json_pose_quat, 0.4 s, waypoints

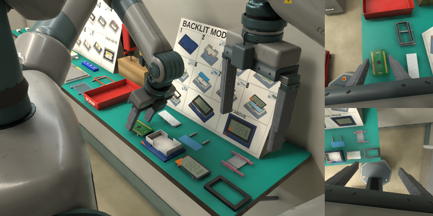R 442 14 229, 0 0 -100, 0 -100 0, 128. L 368 408 27, -14 48 -87, 96 28 0, 62. Camera 90 -356 550, 37 78 -50, 90 -43 -1
{"right": {"position": [0.442, 0.014, 0.229], "rotation": [0.001, 1.000, 0.000, -0.001], "gripper": 0.128}, "left": {"position": [0.368, 0.408, 0.027], "rotation": [0.208, -0.580, -0.772, -0.155], "gripper": 0.062}}

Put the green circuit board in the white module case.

{"left": {"position": [0.368, 0.407, 0.022], "rotation": [0.207, -0.581, -0.772, -0.155]}}
